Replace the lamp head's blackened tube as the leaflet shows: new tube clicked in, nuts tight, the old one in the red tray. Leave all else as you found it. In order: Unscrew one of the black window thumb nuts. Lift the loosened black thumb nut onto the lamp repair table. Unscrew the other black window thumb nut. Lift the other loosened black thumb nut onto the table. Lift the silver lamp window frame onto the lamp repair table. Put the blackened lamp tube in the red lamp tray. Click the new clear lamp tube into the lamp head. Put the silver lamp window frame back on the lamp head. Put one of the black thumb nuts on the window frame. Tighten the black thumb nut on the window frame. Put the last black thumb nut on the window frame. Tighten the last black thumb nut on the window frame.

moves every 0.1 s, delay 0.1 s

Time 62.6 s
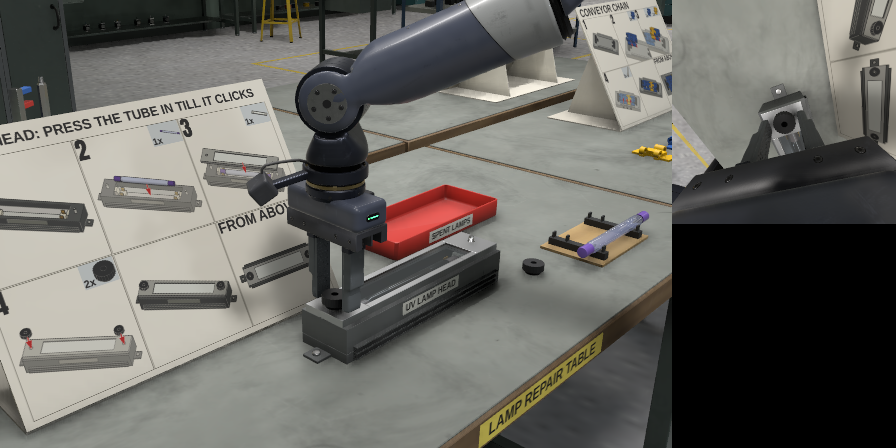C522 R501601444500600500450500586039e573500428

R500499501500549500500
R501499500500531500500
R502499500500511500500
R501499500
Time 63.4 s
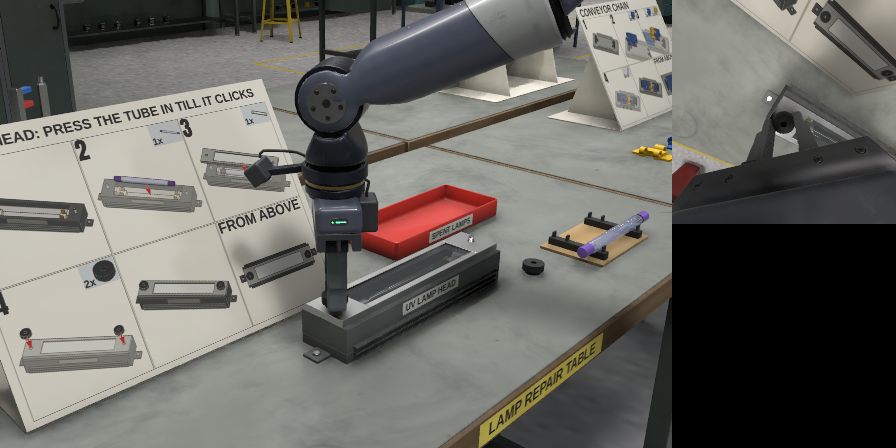C522 R501601444500600500495500600028e573500428

hold
hold
R501498500500492500500
R501496500500481500500
R501496500500466500500
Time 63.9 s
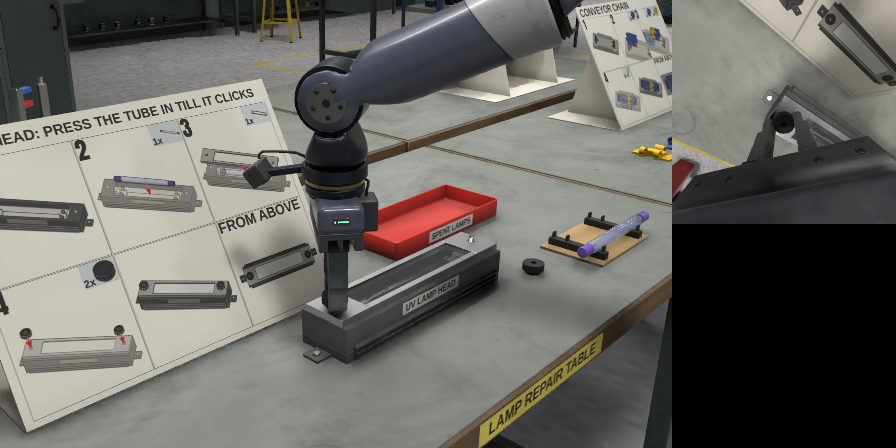C522 R501601444500600500481500598028e573500428

R501496500500454500500
R501496500500448500500
R501497499500447500500
R502497499500447500500
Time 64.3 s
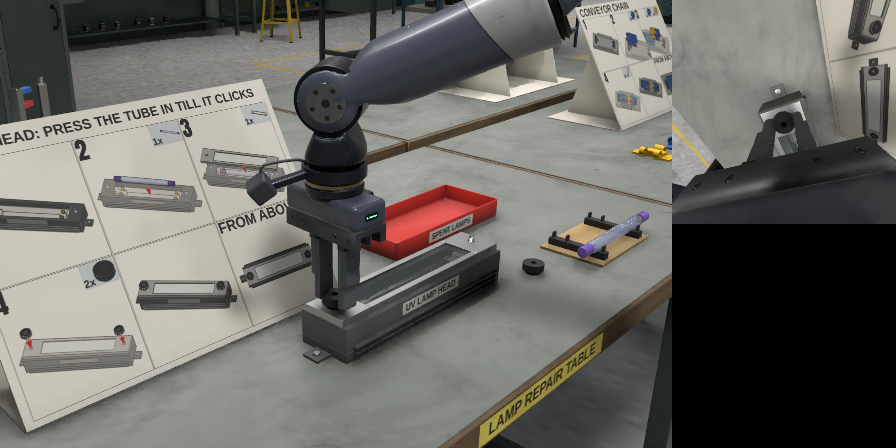C522 R501601445501600500420500561028e573500428

R502497499500447500500
R502497499500446500500
R502497499499447500500
R502497499499447500500
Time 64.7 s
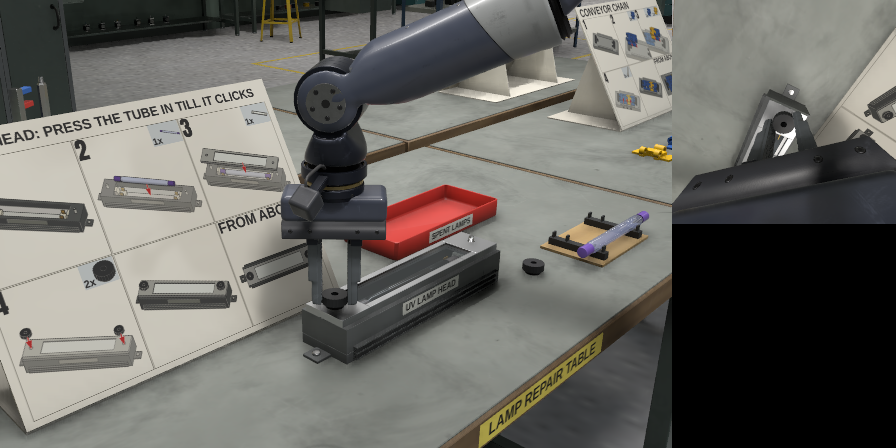C522 R501601445500600500401500486028e573500428

R502497499499447500500
R502497499500446500500
R502497499500446500500
R502497499499447500500
